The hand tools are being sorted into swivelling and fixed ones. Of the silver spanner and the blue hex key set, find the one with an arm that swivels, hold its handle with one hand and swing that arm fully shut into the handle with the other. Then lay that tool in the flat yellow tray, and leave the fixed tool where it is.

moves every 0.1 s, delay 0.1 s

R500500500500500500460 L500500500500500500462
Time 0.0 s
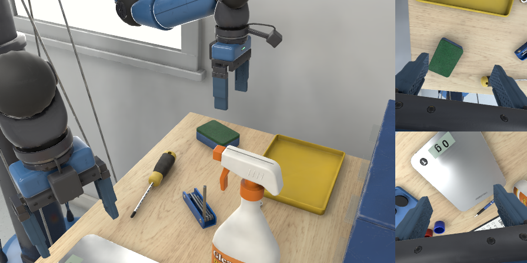C534 R459614355514599498580490560094e405583416 L520614453504600493451496413094e463580510

R503501502502503499460 L498501497499501499500
R507502505505508496460 L495504493497502497500
R511504508508514494500 L492507488495504495500
R515506511511519493500 L489510483493505493500
R518507512513521492460 L488511480491506492500
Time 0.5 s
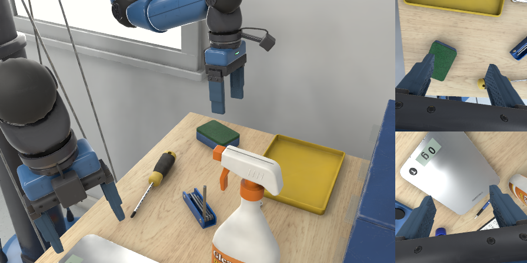C534 R463616358521598504587480544075e405583416 L517616448509599487447494415071e460581511

R518507513515521492460 L488511480491506492500
R518507513516521494460 L488511481492506492500
R518507512516520495460 L488511481493506492500
R518506512517520495500 L488511480492506492500
R518506512518520495500 L488511480492505491500
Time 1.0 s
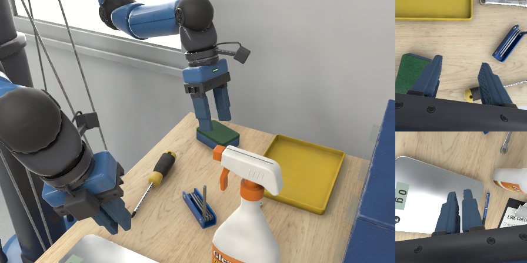C534 R473620365537591520593462499003e404583416 L510623437521593471437490423056e451585516

R518506512518519496500 L487510481492505491500
R518506512519518497500 L487510481493506491500
R518506513520518498500 L488510481493506490500
R517506512520517499500 L488510480493505490500
R517506512521516499500 L488511481493504491500
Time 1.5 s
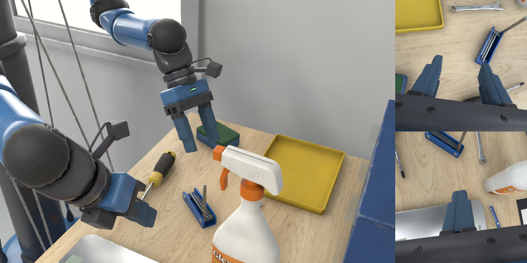C534 R483623371552578535581467452000e405583415 L504629427533583455427493432056e444587521

R518505512521516500500 L488510481493505490500
R517505511521515500500 L488510482494505490500
R516505511521513501500 L488509483494504491500
R513504509517510501500 L490507486495503493500
R509502506512507501500 L493505490497503495500
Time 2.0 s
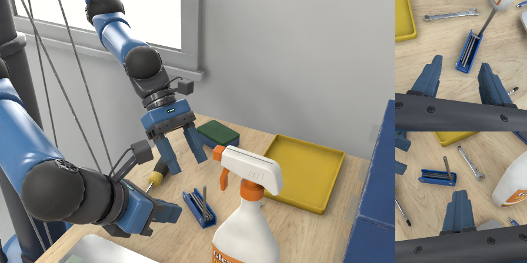C534 R493627377563561547564493423000e407582413 L497634416543570443421498438056e440588523

R504501504507504500500 L496502494498502497500
hold
R500500500500500500500
hold
hold
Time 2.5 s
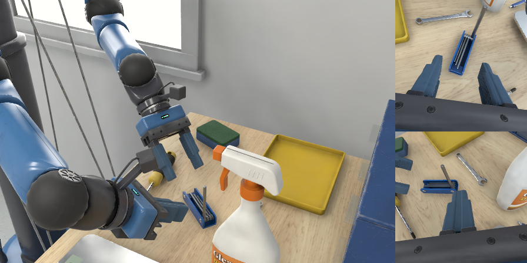C534 R495627379566557549560500420000e408581412 L495635414544567441420500440056e440588523

L502504498
L505511494
L508517490
L510522488500499500500
L509521488
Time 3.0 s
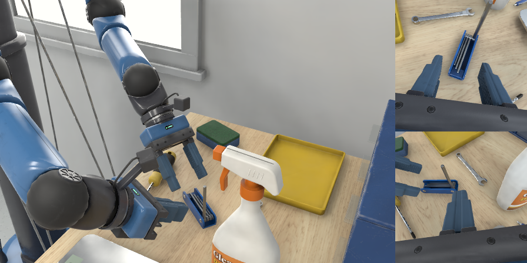C534 R495627379565557549560500420000e408581412 L498641411544567441420500440056e442587520

L507517492
L504510496
L501503499
hold
L499499501500500499460
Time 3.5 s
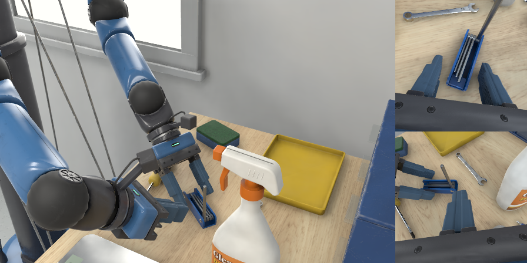C534 R495627379565557549560500420000e408581412 L501647408545567441420500439056e445585513

L500500500500500500460
L500500500500500500460
L500499500500500500460
L500500500500500500465
hold
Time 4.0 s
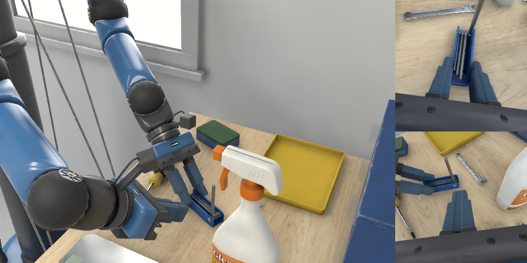C534 R495627379565557549560500420000e408581412 L501647408545567441420500439029e444585513

hold
hold
R506500505
R512501510
R520502516
R526503521
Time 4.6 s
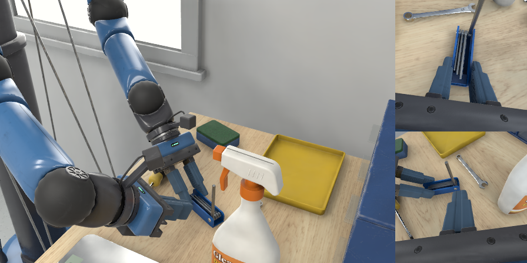C534 R497627381565557549560500420000e409581413 L501647408545567441421500439028e444585513

R527503522
R525502520
R520501516
R513501513
R502502513
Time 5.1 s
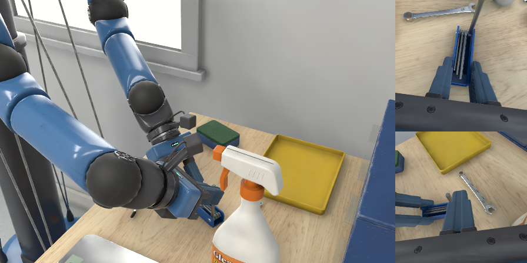C534 R511629391565557550560500420000e415580415 L501647408545567441420500439028e444585513

R492506515
R486513517499500501500
R486519518497500503500
R490524514496500506500
R495527508495499507500
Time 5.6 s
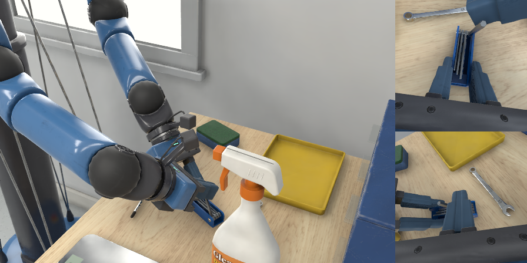C534 R508634400564560548560500420000e410583422 L501647408545567441421500439028e444585513

R499522502496500505500
R500514499
R500507499
hold
hold
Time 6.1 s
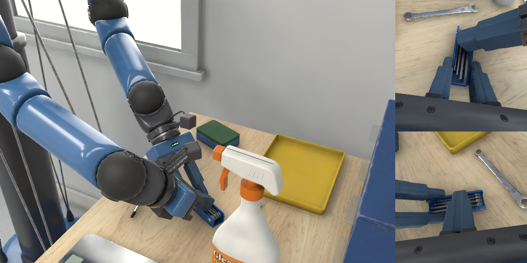C534 R507644402560566545560500420000e410583422 L501647408545567441420500439028e444585513

R498495498
R496486496 L500498500
R491475492500500499500 L500491500
R484468489501500498540 L501482500
R478468485503499497540 L508473504500498500500
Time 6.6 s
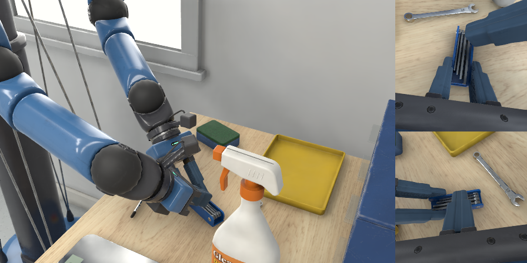C534 R504638400560566545560499420000e408584423 L501646408545567441420500439028e444586514

R474470481504499496540 L517469508500496500500
R474473480504500496540 L530479513500494500500
R477475481503500496537 L541493517500492500500
R483481486503500497500 L546500519500490499500
R489488491502500498500 L546503520500490499500
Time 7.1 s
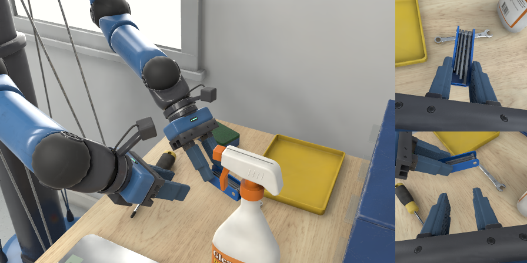C534 R491622390564559548560499420043e401586422 L513635413550568445426500433028e447586515

R494494496 L546504520499490499500
L544504520500490500500
L542503519500491500500
L539502517500492500500
L530502514500493500500
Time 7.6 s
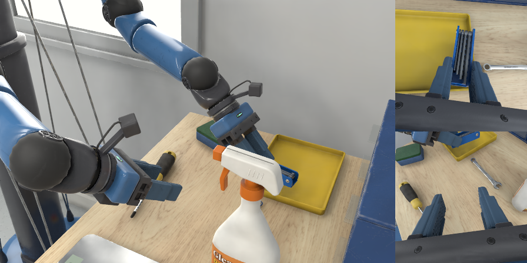C534 R488619388565557549560500420052e400586422 L539637424559567455440500420028e455583511

L519501509500495499500
L508500504
hold
hold
hold
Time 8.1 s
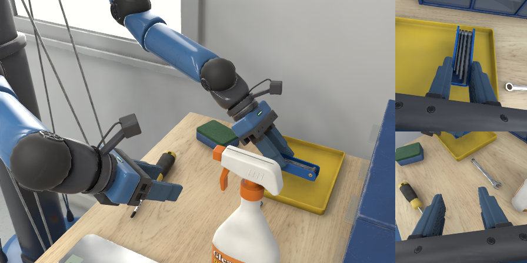C534 R488619387565557549560500420052e400586422 L548638428562567460446500416028e460581509

hold
hold
L500509501
L500518501
L500518500
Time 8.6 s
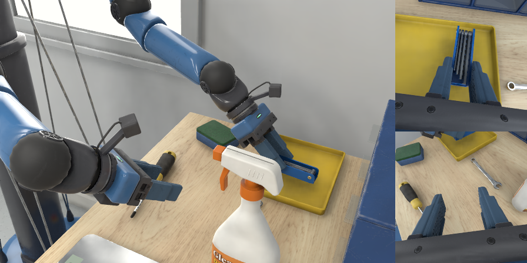C534 R488619387565557549560500420052e400586422 L548641428562567460446500416028e460581509

L499513500
L499508500
L500504500500500500528
L500501500
hold
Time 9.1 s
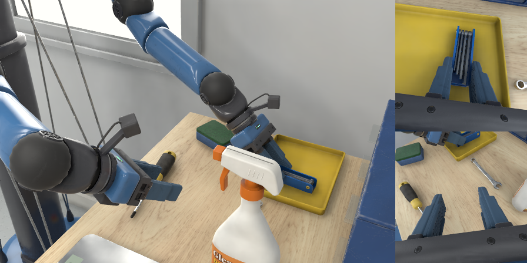C534 R488619387565557549560500420052e400586422 L548646427562567460446500416028e462579507

hold
L500501500
hold
hold
hold
L498491502
